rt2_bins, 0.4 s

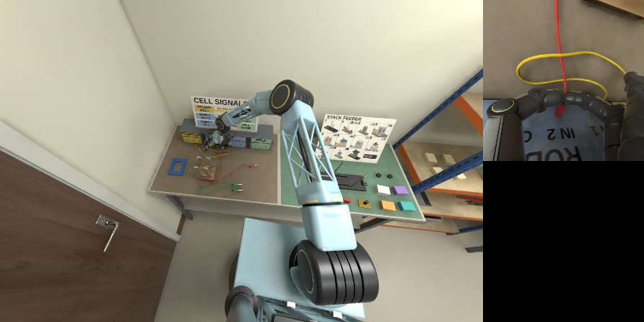R 717 494 39, 4 22 -97, -21 96 21, 0, tips 0 -12 156, 30 103 173, 0 9 158, -30 103 172. Camera 8 215 1008, 54 9 -84, 17 -98 0

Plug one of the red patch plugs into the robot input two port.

0 138 128 129 128 128 128 255 128 128 128 128 126 128 128 127 128 128 124 130
